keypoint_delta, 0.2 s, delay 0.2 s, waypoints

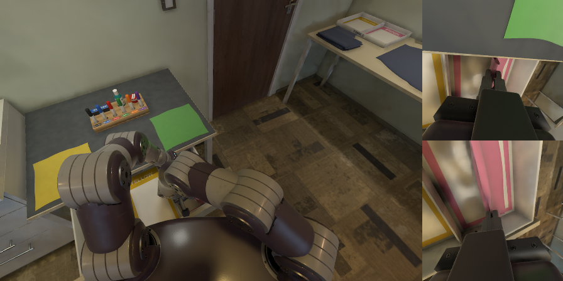R -78 861 305, 35 91 20, 79 -41 45, 3. L -167 862 457, 32 91 25, 79 -40 46, 10. Base. Head 0 54. Camera 1617, 0 81 58, 100 0 0

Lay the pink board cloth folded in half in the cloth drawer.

R488519491490504495498502500 L483519494491506494498501498 B500499500
